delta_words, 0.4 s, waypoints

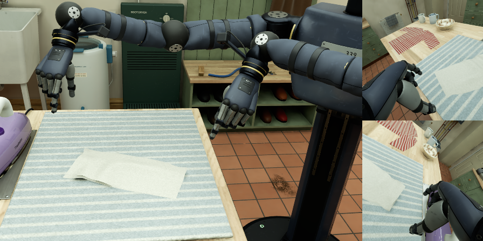R -287 446 902, 0 100 0, -21 0 -98, 57, tips 15 -2 125, 15 95 125, 6 44 74, -10 40 66, -21 39 59. L 108 446 807, -38 92 8, 21 0 98, 56, tips 16 1 125, 15 -95 125, 7 -44 74, -10 -40 66, -21 -39 59. Camera 597, 2 48 88, 100 -5 0

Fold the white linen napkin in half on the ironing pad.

done
